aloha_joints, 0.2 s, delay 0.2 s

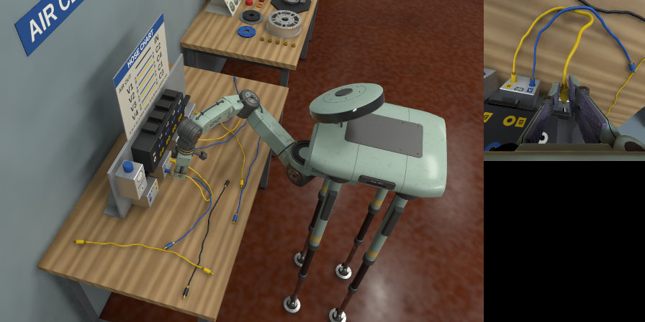R joints 32 112 -68 99 106 -100 57, 692 188 169, 20 6 -98, -27 96 0, 15. Torso joints 579. Base. Camera 216 1169 1528, 15 -63 -76, -96 -28 4
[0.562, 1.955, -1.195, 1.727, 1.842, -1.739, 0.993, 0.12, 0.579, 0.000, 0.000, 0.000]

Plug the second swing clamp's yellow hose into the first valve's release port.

[0.700, 1.982, -1.158, 1.673, 1.854, -1.801, 1.053, 0.00, 0.578, 0.000, 0.000, 0.000]
